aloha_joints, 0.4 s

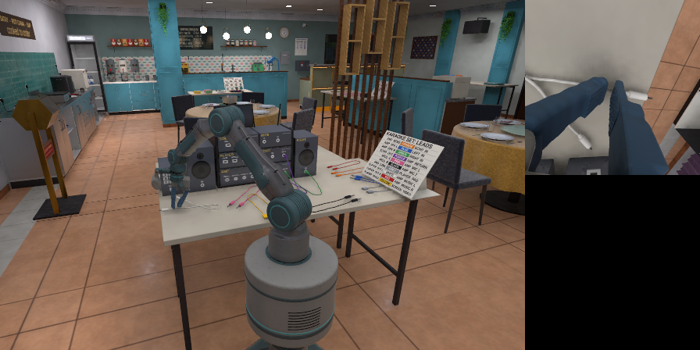R joints -39 40 88 10 46 32, 507 429 827, 0 16 -99, -2 99 16, 9. Torso joints 65. Base. Camera -931 313 1511, 91 -20 -36, -22 -98 -1
[-0.685, 0.703, 1.534, 0.173, 0.805, 0.553, 0.10, 0.065, 0.000, 0.000, 0.000]

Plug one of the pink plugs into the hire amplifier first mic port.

[-0.684, 0.723, 1.532, 0.148, 0.804, 0.571, 0.10, 0.065, 0.000, 0.000, 0.000]
